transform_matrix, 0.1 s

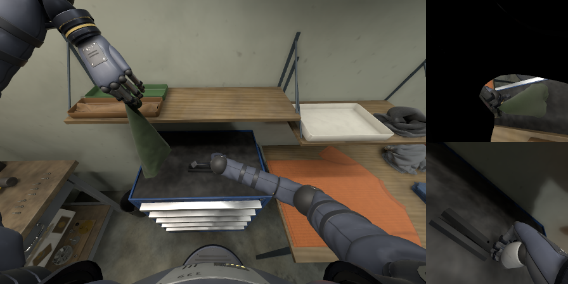R 533 -10 978, 1 0 -100, 100 1 1, 0, tips 14 42 124, 21 49 125, 5 49 125, -13 51 122, -28 53 110. L 470 226 1432, 36 -13 -92, 83 49 26, 0, tips 11 -42 125, 20 -50 125, 5 -52 126, -13 -47 122, -27 -49 109. Base. Head 0 49. Camera 129 0 1646, 66 0 -75, 0 -100 0
right matrix: -0.006 1.000 0.009 0.533 1.000 0.006 0.004 -0.010 0.004 0.009 -1.000 0.978; gripper: 0.000; thumb: 0.014 0.042 0.124; index: 0.021 0.049 0.125; middle: 0.005 0.049 0.125; ring: -0.013 0.051 0.122; little: -0.028 0.053 0.110
left matrix: -0.424 0.831 0.361 0.470 0.861 0.493 -0.126 0.226 -0.282 0.258 -0.924 1.432; gripper: 0.000; thumb: 0.011 -0.042 0.125; index: 0.020 -0.050 0.125; middle: 0.005 -0.052 0.126; ring: -0.013 -0.047 0.122; little: -0.027 -0.049 0.109
base: 0.000 0.000 0.000
head: 0.001 0.849

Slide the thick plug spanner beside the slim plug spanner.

right matrix: -0.006 1.000 0.026 0.530 1.000 0.006 0.004 -0.015 0.004 0.026 -1.000 0.988; thumb: 0.015 0.045 0.121; index: 0.021 0.052 0.125; middle: 0.004 0.054 0.125; ring: -0.013 0.057 0.122; little: -0.029 0.059 0.110
left matrix: -0.424 0.831 0.361 0.470 0.861 0.494 -0.125 0.222 -0.282 0.258 -0.924 1.432; thumb: 0.018 -0.068 0.114; index: 0.019 -0.035 0.119; middle: 0.004 -0.044 0.123
head: 0.001 0.848
